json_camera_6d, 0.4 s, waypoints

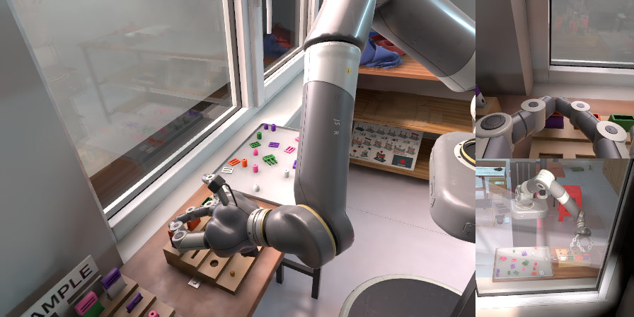R -109 126 619, -80 8 59, 48 -51 72, 0, tips 0 -11 176, 30 110 168, 0 8 178, -30 110 168. Camera 552, -8 -82 -56
{"arm": {"position": [-0.109, 0.126, 0.619], "rotation": [-0.357, -0.858, -0.370, 0.477, -0.508, 0.717], "gripper": 0.000, "thumb": [0.000, -0.011, 0.176], "index": [0.030, 0.110, 0.168], "middle": [0.000, 0.008, 0.178], "ring": [-0.030, 0.110, 0.168]}}

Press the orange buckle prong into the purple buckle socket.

{"arm": {"position": [-0.108, 0.131, 0.622], "rotation": [-0.371, -0.854, -0.365, 0.478, -0.513, 0.713], "gripper": 0.000, "thumb": [0.000, -0.008, 0.175], "index": [0.030, 0.110, 0.167], "middle": [0.000, 0.003, 0.176], "ring": [-0.030, 0.111, 0.168]}}
